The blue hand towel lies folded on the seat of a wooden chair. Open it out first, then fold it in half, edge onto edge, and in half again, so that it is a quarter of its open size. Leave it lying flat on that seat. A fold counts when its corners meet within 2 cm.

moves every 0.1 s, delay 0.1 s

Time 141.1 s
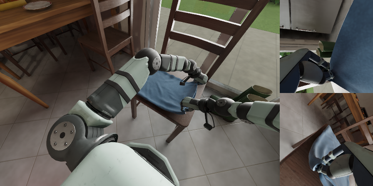C556 R562632312498599515421490560000t513528605i518541605m503540606r489538603e588533249 L595634360522588542409502542000t511469604i518456606m503457605r489462602e509559320

hold
L500499499
R500499499
R498496501500500499500 L497496501500501500500
R489483507501500498500 L489481506502503500500
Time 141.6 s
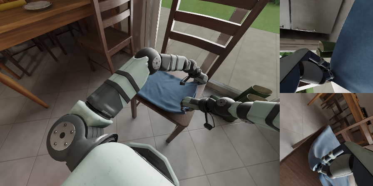C556 R562632312498599514421490560000t513528605i518541605m503540606r489538603e587533249 L595634360522588542409502542000t511469604i518456606m503457605r489462602e509559320

R479470513502500496500 L481467512505504499500
R473466517503500495500 L475463516505505499500
R471470520503501495500 L472468520504505499500
R469475523502501495500 L471473522504505499500
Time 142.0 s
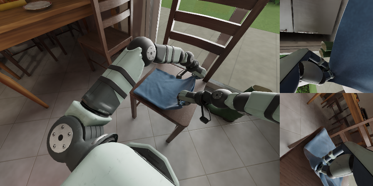C556 R554622318503598517420492560000t513528605i518541605m503540606r489538603e580526249 L589623365525586545412500547000t512469604i518456606m503457605r489462602e503549322

R466477524502500495500 L469477523504505498500e473491512
R464481524503500496500t505541476 L467482524503504498500
R467486523503500497500 L469487523502504498500
R480493514501500498500 L482492514
